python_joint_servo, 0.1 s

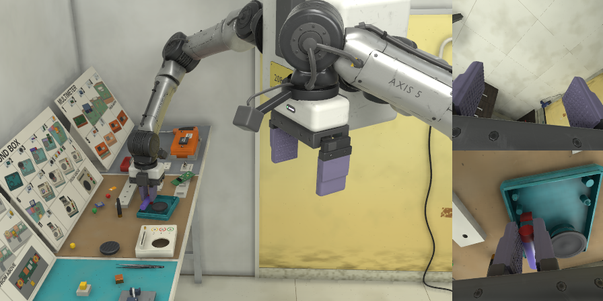R joints 29 70 -77 104 56 -53 172, 322 -422 42, 0 0 -100, -78 63 0, 17. L joints 75 81 -48 119 102 -115 39, 367 441 531, 0 0 -100, 0 -100 0, 94. Torso joints 501. Base. Camera 737 947 847, -40 -81 -42, -89 46 -2
right.servo_j([0.499, 1.218, -1.335, 1.808, 0.969, -0.928, 3.003])
right.gripper.move(0.017)
left.servo_j([1.314, 1.420, -0.833, 2.069, 1.782, -2.012, 0.683])
left.gripper.move(0.094)
torso.move(0.501)
base.move(0.000, 0.000, 0.000)

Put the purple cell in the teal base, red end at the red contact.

right.servo_j([0.487, 1.214, -1.336, 1.803, 0.948, -0.914, 3.023])
right.gripper.move(0.009)
